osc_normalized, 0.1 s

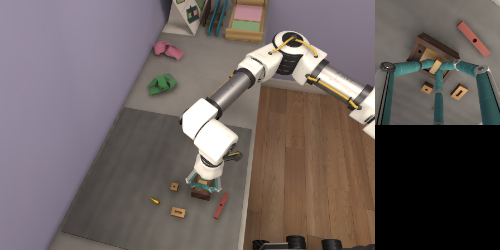R 561 -169 63, 11 -7 -99, 15 99 -5, 7, tips 0 -13 199, 5 6 198, -5 6 197. Camera 548 173 846, 9 -59 -80, -99 -11 -3

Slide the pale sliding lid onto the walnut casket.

[0.000, 0.000, 0.000, 0.000, 0.000, 0.000, 0.87, 0.000, -0.015, 0.003, 0.008, 0.013, 0.002, -0.013, 0.008, 0.001]
